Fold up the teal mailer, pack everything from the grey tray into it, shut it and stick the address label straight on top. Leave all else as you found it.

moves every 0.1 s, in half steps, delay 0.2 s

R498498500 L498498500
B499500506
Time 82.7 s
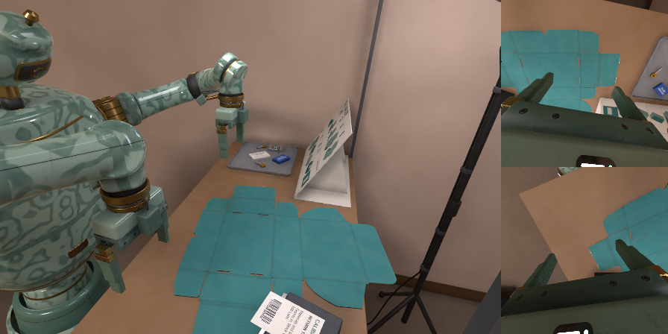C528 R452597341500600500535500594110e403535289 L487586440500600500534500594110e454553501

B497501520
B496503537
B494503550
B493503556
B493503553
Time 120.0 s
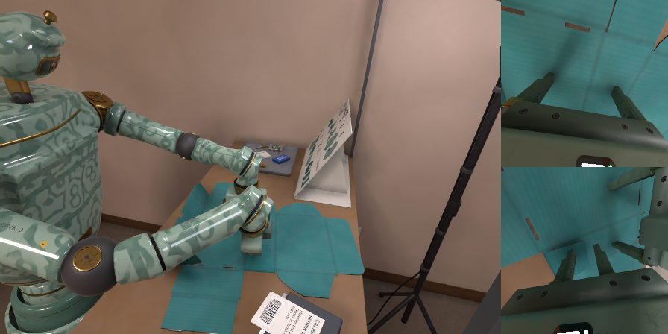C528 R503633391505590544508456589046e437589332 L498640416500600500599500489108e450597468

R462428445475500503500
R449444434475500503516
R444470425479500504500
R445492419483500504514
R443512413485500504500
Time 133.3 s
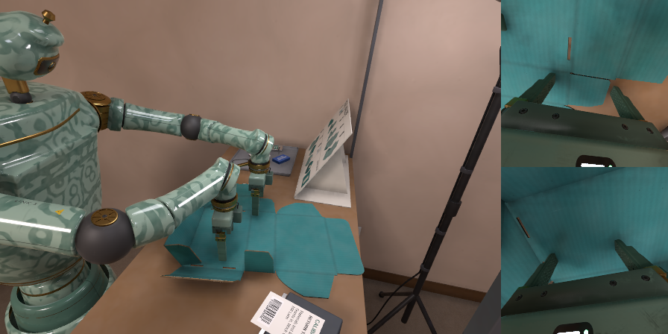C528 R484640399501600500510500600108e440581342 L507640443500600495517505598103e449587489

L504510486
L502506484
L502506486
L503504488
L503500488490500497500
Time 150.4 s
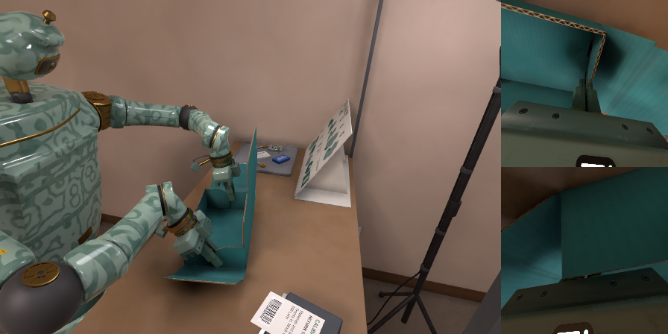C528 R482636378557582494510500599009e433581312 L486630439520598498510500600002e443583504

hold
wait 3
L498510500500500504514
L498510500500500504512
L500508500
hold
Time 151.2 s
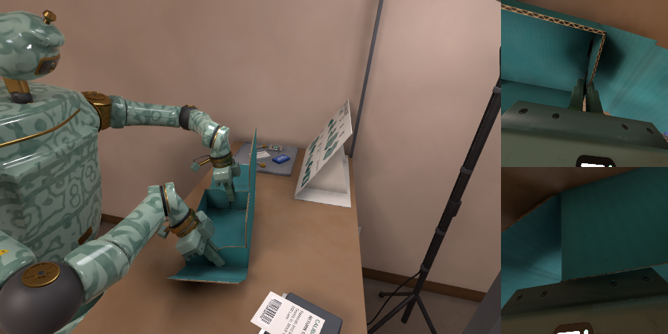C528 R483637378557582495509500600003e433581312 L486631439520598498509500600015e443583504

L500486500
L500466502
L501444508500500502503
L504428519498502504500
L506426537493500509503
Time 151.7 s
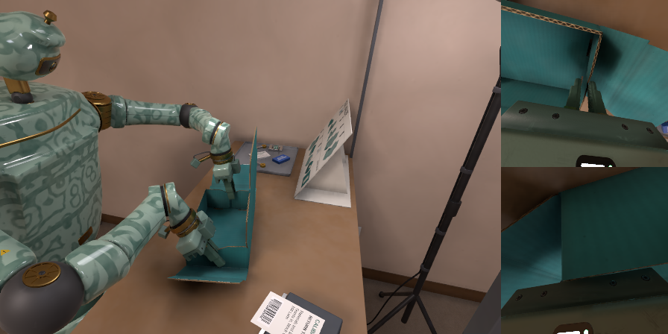C528 R483637378557582495509500600003e433581312 L486626440519598498509500600015e443582505

L505438559488500519500
L508452573483500522504
L509458580483500522500
L511468584484500518500
L511488584485500512500
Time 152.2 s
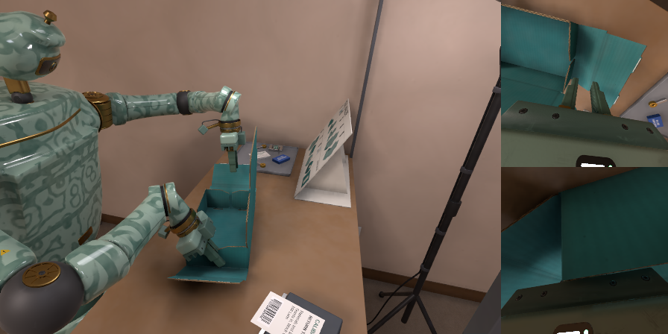C528 R483637378557582495509500600003e433581312 L487609454505599487509512599024e439572513

L510508586483500506500
L510520588484500502500
L509534578488500501500
L509554567490500501500
L505570545492500501500
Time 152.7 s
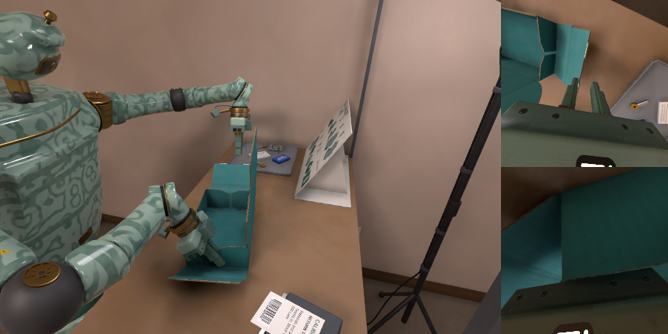C528 R483637378557582495509500600003e433581311 L490608478498596471508529595024e429572524

L500580518494500499500
L497578492496500500500
L497566470494500499500
L499534458490498501500
L497496453486498500500
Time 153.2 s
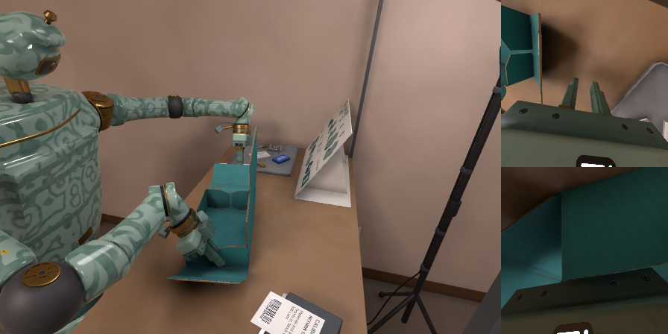C528 R483637378557582495509500600003e433581311 L490630482497593464508536593024e424581526

L494470447484500500505
L494456445486500498500
L496450443490500497511
L498454443495500493500
L499466441499500490516
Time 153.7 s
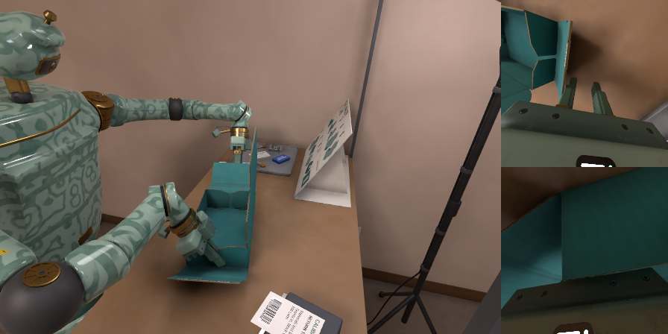C528 R483637378557582495509500600003e433581312 L489623470498588453508547588039e425582526

L499474437503500488500
L499484434506500487513
L498492431506500487500
L495504437506500487508
L496514445508498485500
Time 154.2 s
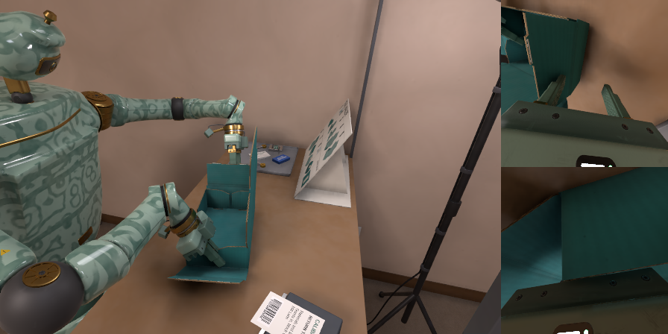C528 R483637378557582495509500600003e433581312 L488616452507589455513544589069e429580522

L496522449510498485500
L494528449516498486500
L495532455520496486488
L496534467524494487500
L498538486524492487487
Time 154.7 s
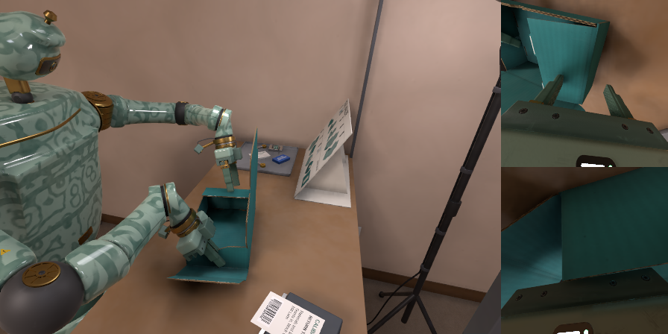C528 R483637378557582495509500600003e433581311 L487621438521592466516531594076e435583516

L498542498522492486500
L499544506521494490494
L499544508523494497500
L501538508520494498491
L501532508514494500500
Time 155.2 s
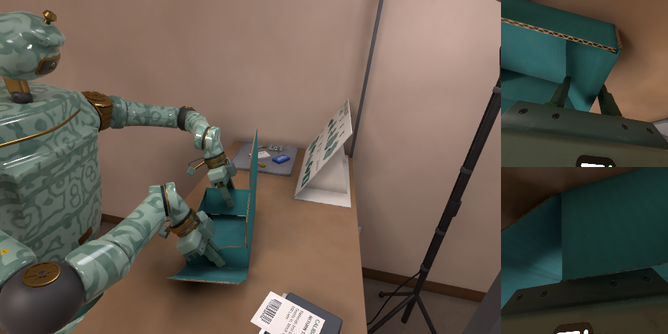C528 R483637378557582494510500600003e433581312 L486631435533593487512509599049e439586509

L501522510508496499485
L501510512
L500506514502500500490
L502506514504500502490
L503508512504500500490
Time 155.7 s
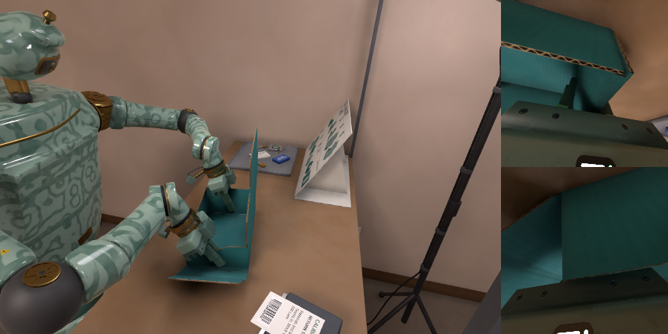C528 R483637378557582495510500600003e433581312 L486636437535594496508501600027e441588506

L503510512504500500490
L503510510506500501490
L501510508506500501490
L501510506506500501491
L502510504504500500492
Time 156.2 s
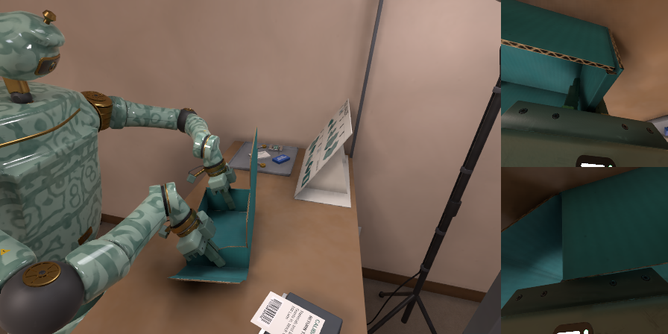C528 R483637378557582494510500600003e433581312 L486636438534594496508502600016e440587507

L500510502502500500494
L500510500502500502495
L500510500500500502495
hold
hold
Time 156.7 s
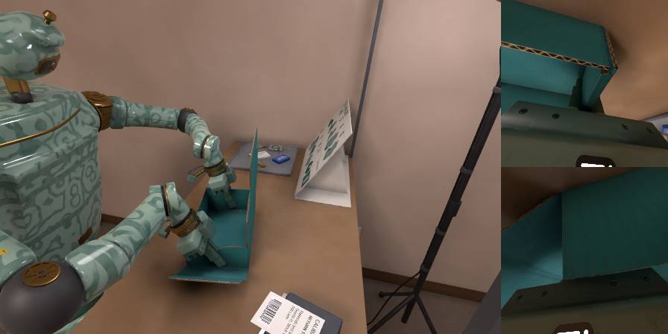C528 R483637378557582495509500600003e433581312 L487636439535594497508500600009e440587507

L500518498500500502507
L500526498
L500532498
L500532498500500502514
L498530500
L500528500500500500488
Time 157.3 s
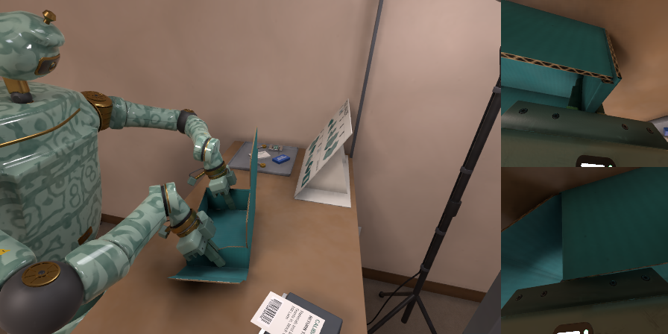C528 R483637378557582495510500600003e433581312 L486639439534594497508500600022e440588507

L500530502
hold
L502530502500500496500
hold
L502522502
L502516502500500496497
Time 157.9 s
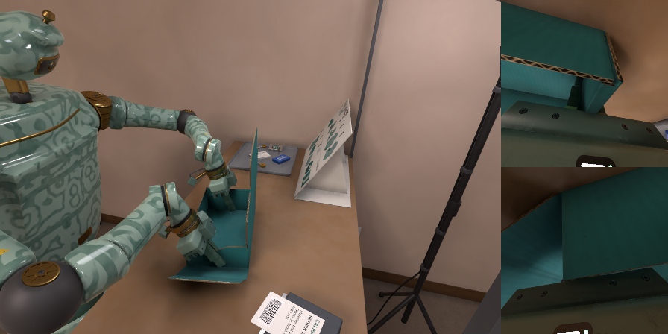C528 R483637378557582494510500600003e433581312 L486639439532595497508501600012e440589507

L502510502
L502508500
L502506498
hold
hold
hold
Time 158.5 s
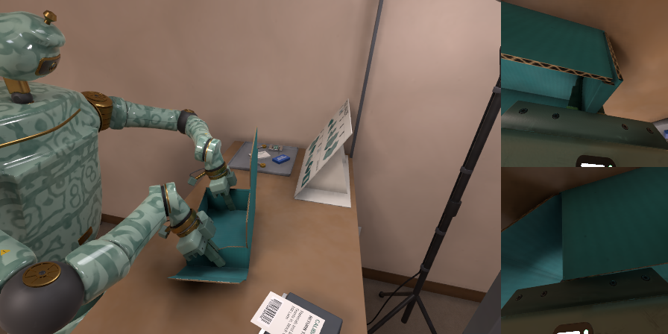C528 R483637378557582495510500600003e433581312 L486639439532595497508500600010e440588507

hold
R502510498500500498515
R502510498500500498511
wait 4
R500500498
R496486498
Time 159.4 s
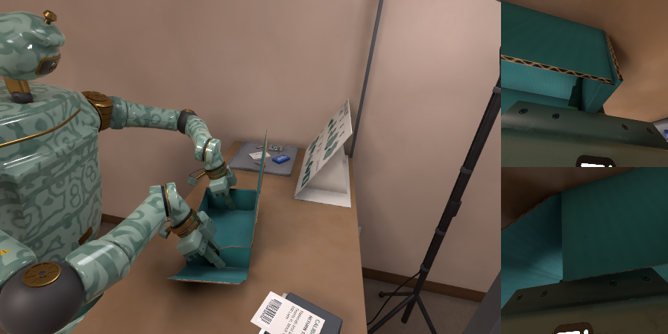C528 R483637378557582495510500600014e433581312 L486639439533595497508500600010e440588507

R494466499
R494448503
R496434502499500508506
R494422497502500522500
R491426487505500531503
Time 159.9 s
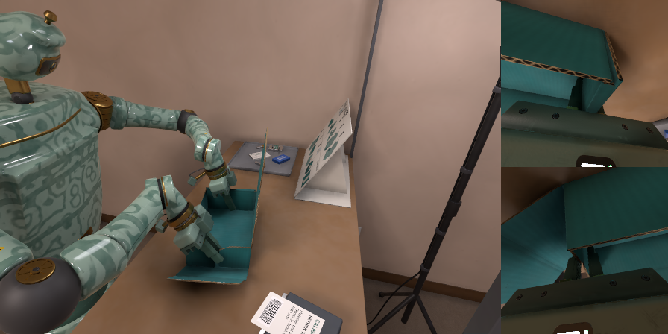C528 R482630378557582495510500600014e433578311 L486639439533594497508500600009e440588507

R491442469511498531500
R495456453515496532500
R497464441517494532500
R499470437519494530503
R499474436519496530500
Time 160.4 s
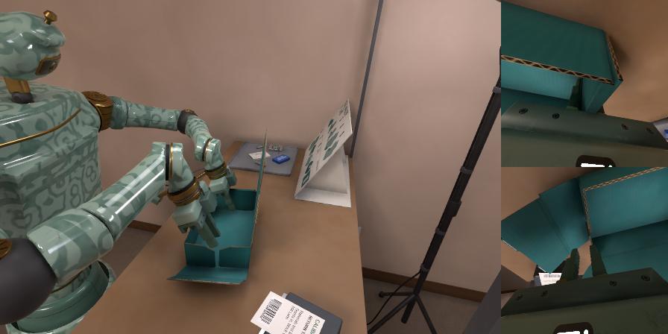C528 R480613371535594502508495600021e431565305 L486639439533594497508500600009e440588507

R498484431517496526500
R493494423518496520500
R492508415518498518500
R492514411516500516500
R493530419515500510500
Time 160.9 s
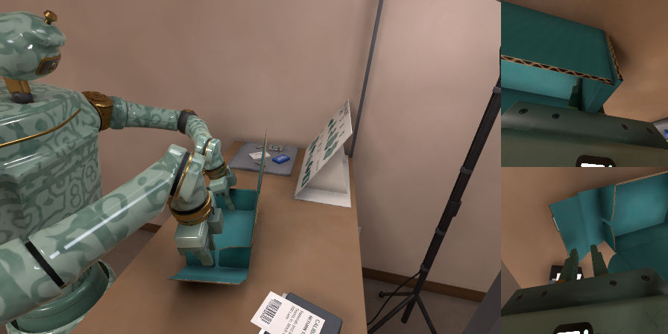C528 R479607352511597520506480598024e422565293 L486639439533594497508500600009e440588507

R494548431512500503500
R495568451508500501500
R498582480
R501584506504500498500 L500508500
R503566527508500499500
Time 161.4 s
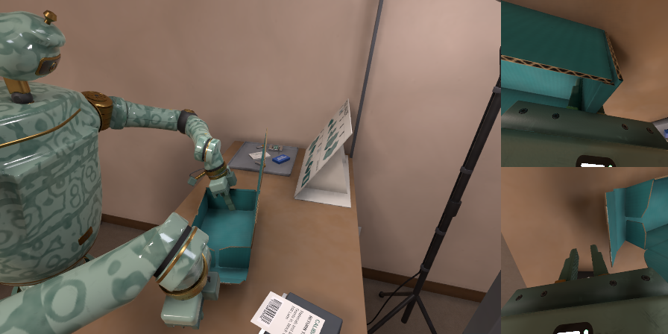C528 R477617332503594533508467594024e411573283 L486639439533594497508500600009e440588507

R503534541510500499500
R504494551514502498500
R504464553514502498505
R504450553513500495500
R506448555509500493511
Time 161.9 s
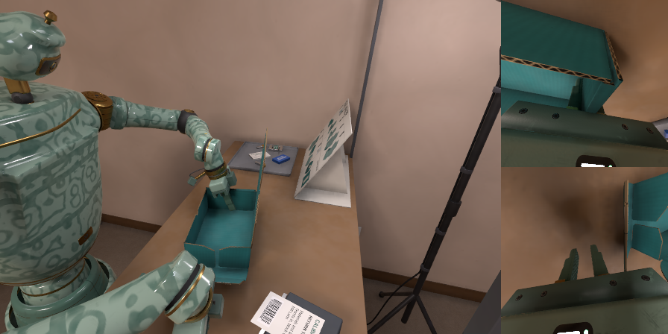C528 R478630340504591541508459591024e411581285 L486639439533594497508500600009e440588507

R506454555505500492500
R510466557499500492516
R513474564495500489500
R510484568493500487513
R509492565491500487500
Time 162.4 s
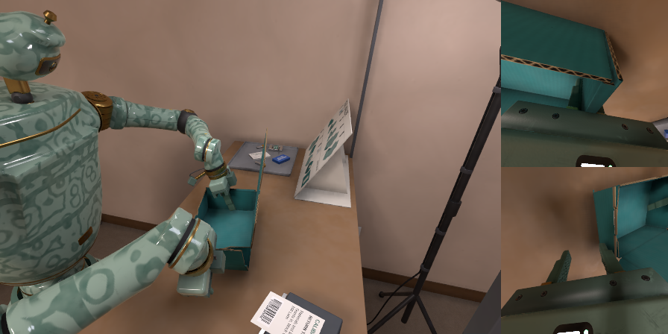C528 R480618355509588546505453588056e416578288 L486639439533594497508500600009e440588507

R505504561491500487508
R504518557489502487500
R504526553487504487500
R502528553481504488500
R501530546477504489488
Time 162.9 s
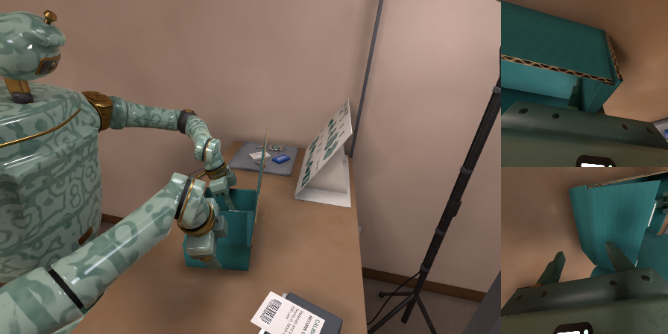C528 R482618372521590538501461592076e424577297 L486639439533594497508500600009e440588507

R498536536473506489500
R498542520473506489491
R497544508477506491500
R496544498478508496494
R497540492478508500500
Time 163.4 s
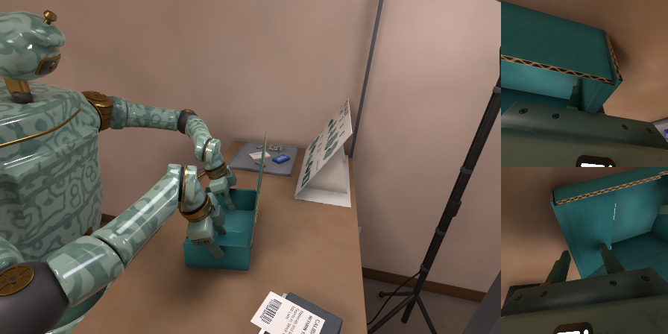C528 R482626382533593517502481598055e432577309 L486639439533594497508500600009e440588507

R499534490480506502492
R501530490486504500500
R501522490492502501485
R497510488
R497506488498500500490
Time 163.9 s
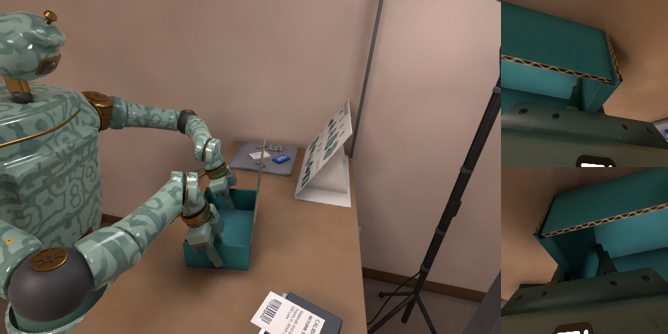C528 R482637381535594498508499600031e435578316 L486639439533594497508500600010e440588507

R498504486498500502490
R500506486496500502490
R499506488496500502490
R499508490496500502490
R501508494496500502491
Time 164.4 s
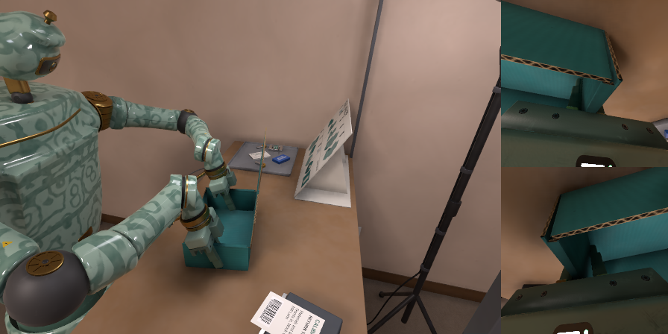C528 R481637379535594499509498600020e434578314 L486639439533594497508500600009e440588507

R500508496498500502493
R500506498498500500495
R500506500498500500495
R500506500500500500495
R500512500500500500497
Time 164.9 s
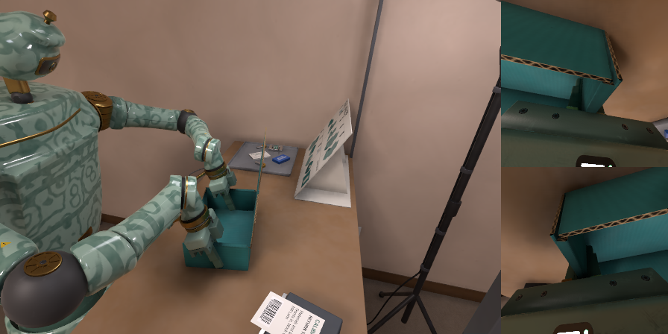C528 R481637378535594497509500600009e434578313 L486639439533594497508500600009e440588507

R500520500
R500528502
R498536502500500500507
R498538500502500502515
R500530500
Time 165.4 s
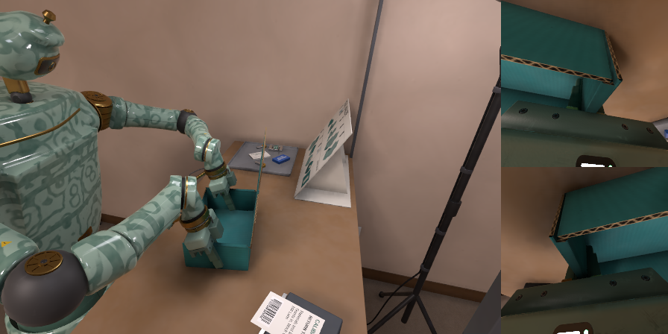C528 R481637378535594496509501600010e434578314 L486639439533594497508500600009e440588507

R502528498500500498487
R504530498
hold
hold
hold
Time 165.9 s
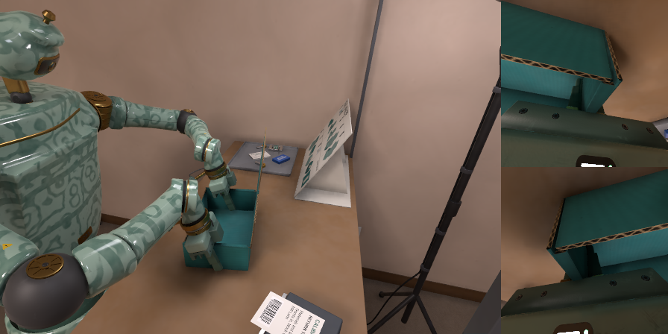C528 R481640378533594497509500600012e434580314 L486639439533594497508500600009e440588507

hold
R506516497 L504506498
R506506497498500496488 L506504499500500496495
R508504497 L506502499500500496495
R506504501 L504502498500500496495
hold
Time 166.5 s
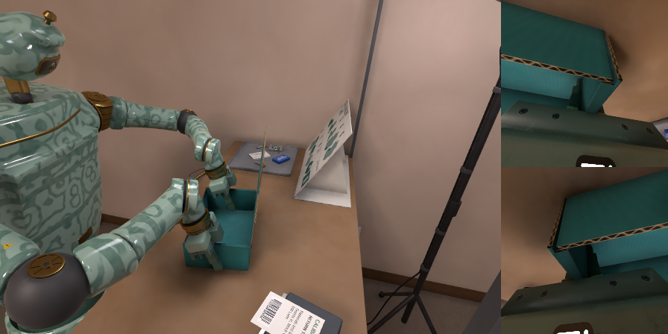C528 R481639378533594497509500600009e434580314 L486639439533594497508500600009e440589507

R502498502 L500498500
R495472506 L497470506500502498500
R484444514500502498500 L488442515
R458452535500504500500 L466454534500504500500
R440482550500506500500 L452484547500506502500
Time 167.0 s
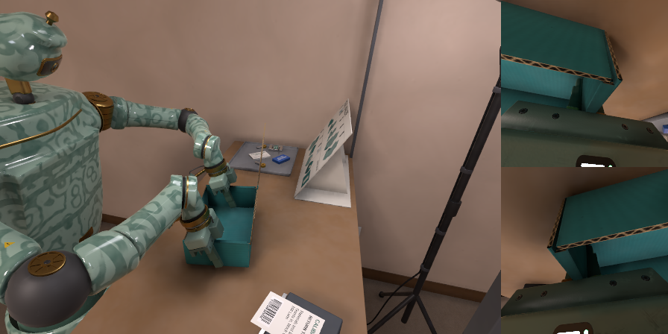C528 R481635379534594497509500600009e434578314 L486634440535594497509500600009e440587508

R458496535 L468498537
R487500513
L498502500
hold
R498498500
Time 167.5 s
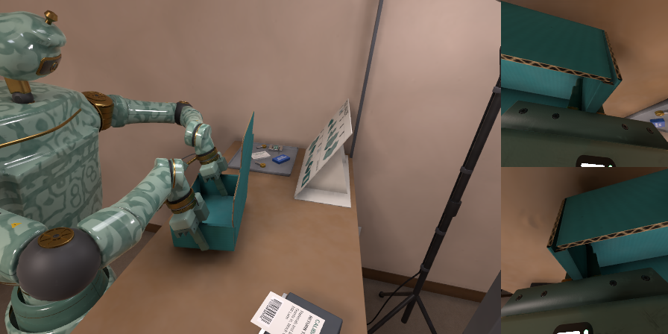C528 R472631386534594496513500599009e437573318 L479630447534594496512500599009e434583517

R498498500
L498498500
L496498502
L496498502
R500500500498500498500
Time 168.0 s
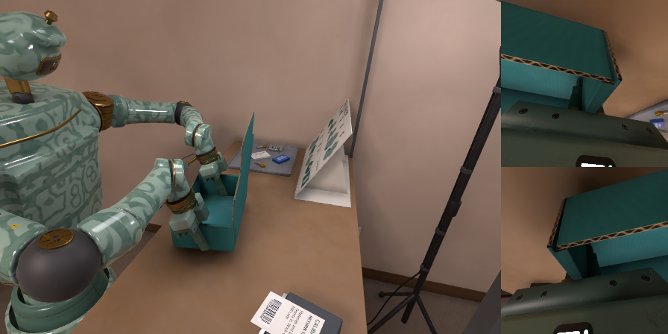C528 R472631386534594496512500599009e437573318 L479630447534594496511500599009e434583517

hold
hold
B500501500
B503506498
B507513494
B511521489
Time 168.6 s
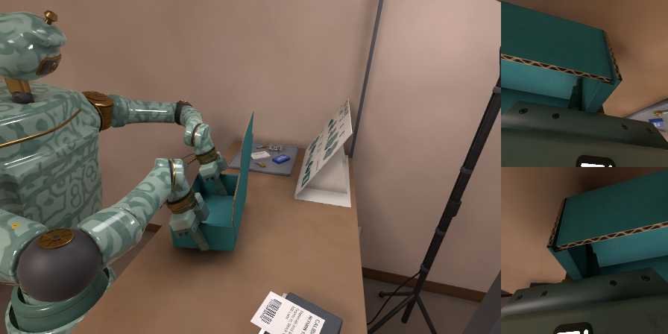C528 R472631387534594496512500599009e437573319 L479630448534594496511500599009e434583517

B514528486
B517534483
B519537481
L498498500500502502500 B520540480
B521541480
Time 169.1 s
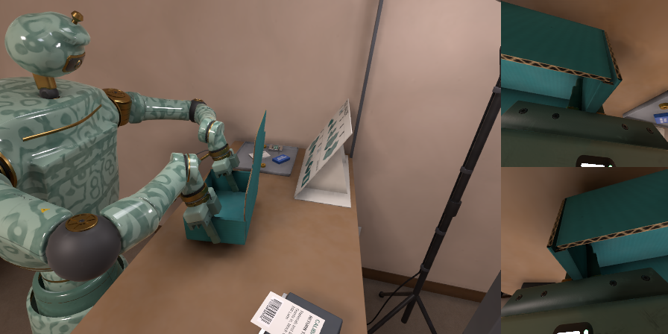C528 R480631394534594494517500599009e441573326 L490630454534594495516500599009e447583525

B520538481
B518535483
B515531485
L498498500 B512524488
R498498498 B508516492
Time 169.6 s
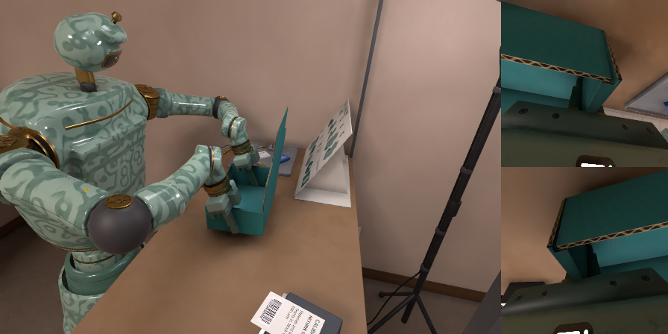C528 R493631404533594492525500597009e449573341 L508630464533594492524500597009e472583538

B504508496
hold
hold
hold
R502520500 L500520502
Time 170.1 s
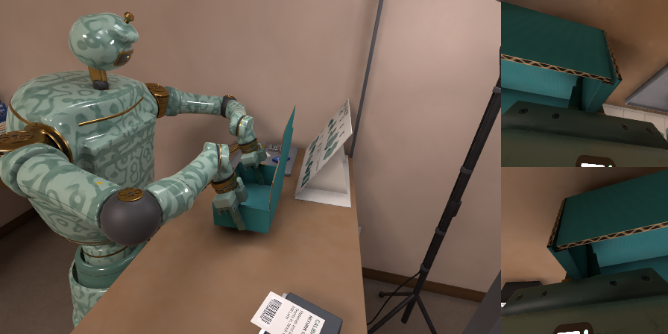C528 R495631405533594491526500597009e451573343 L511630465533594491525500597009e477583540

R502540498 L502538502
R502538498 L502536500
R500528500500502500514 L498528498500500500514
R498514500500502500513 L496514500500500500513
L498502500
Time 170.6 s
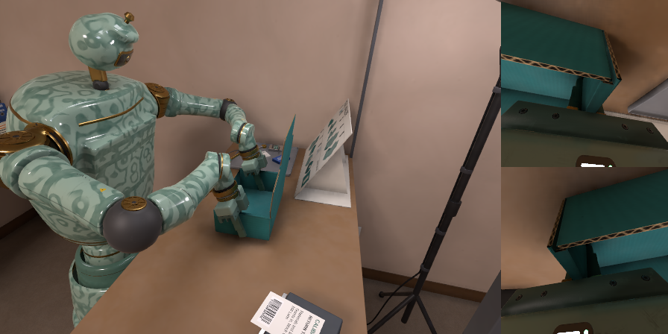C528 R496638405533594491526500597010e451577344 L512637465533594491526500597009e476586540

R498504500
R498502500
R498494500 L500492500
R498484500500500498504 L500482500500500498504
R496464502 L500462500
R496442504 L498444500
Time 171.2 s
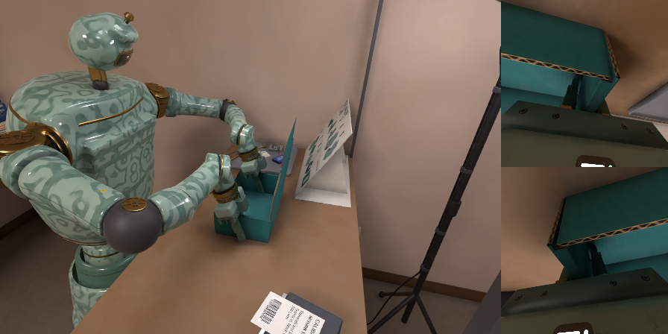C528 R496638405532594491527500596024e451578344 L511637465533594492526500597022e476587540

R498410502 L498418498
R500390498498498500500 L500398500500500502505
R498396488498490502500 L500394516
R495418480498480506506 L499408538502500506515
R495448478496468508500 L498436570502500510500
